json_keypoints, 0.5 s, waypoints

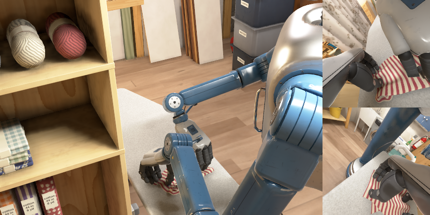R 453 -284 902, -3 1 -100, -86 50 3, 42, tips 21 29 177, 30 93 178, 6 91 178, -17 91 173, -40 93 155. L 561 -140 902, -4 1 -100, -90 42 4, 33, tips 22 -41 177, 30 -98 178, 6 -92 178, -18 -91 173, -40 -94 155. Camera 84 985 2028, 32 -78 -54, -93 -36 -5
{"right": {"points": [457.3, -285.1, 1022.0, 480.2, -299.2, 901.1, 426.8, -268.2, 903.2], "thumb": [20.8, 28.6, 176.6], "index": [29.9, 93.0, 177.8], "middle": [5.9, 90.5, 177.9], "ring": [-17.5, 91.0, 172.7], "little": [-39.6, 93.4, 155.3]}, "left": {"points": [565.9, -140.5, 1021.8, 537.2, -128.6, 902.9, 585.3, -151.2, 900.9], "thumb": [21.6, -40.6, 176.6], "index": [29.6, -97.7, 178.3], "middle": [5.8, -92.4, 177.7], "ring": [-17.9, -91.1, 172.8], "little": [-39.6, -94.1, 155.1]}}

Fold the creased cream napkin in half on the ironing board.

{"right": {"points": [450.7, -281.7, 1020.8, 468.0, -292.3, 899.8, 423.7, -266.7, 902.0], "thumb": [21.2, 30.9, 176.4], "index": [29.9, 85.1, 177.8], "middle": [5.9, 80.6, 177.9], "ring": [-17.5, 81.2, 172.7], "little": [-38.9, 81.5, 155.3]}, "left": {"points": [558.3, -137.2, 1018.8, 534.0, -127.2, 899.9, 571.0, -144.6, 897.9], "thumb": [21.7, -48.5, 176.6], "index": [29.5, -97.4, 178.2], "middle": [5.8, -82.6, 177.7], "ring": [-17.9, -81.2, 172.8], "little": [-39.0, -83.7, 155.1]}}
